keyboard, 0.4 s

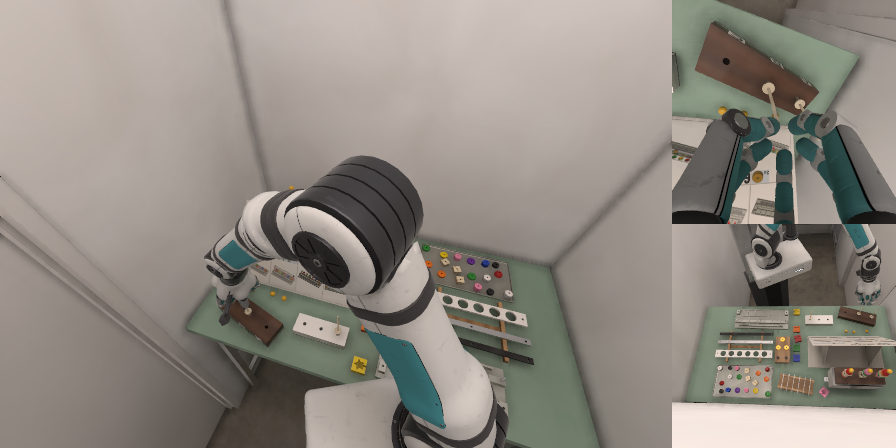R -278 696 405, -22 95 23, -55 -31 77, 26, tips 0 -21 146, 20 -6 146, 12 17 147, -12 17 146, -20 -6 147. Base. Camera 877, 0 72 70, 100 0 0

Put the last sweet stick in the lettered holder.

> d12 s2 x8 thumb 0 1 0 index -3 1 -1 middle -2 -4 -1 ring 2 -3 -1 little 4 1 -1
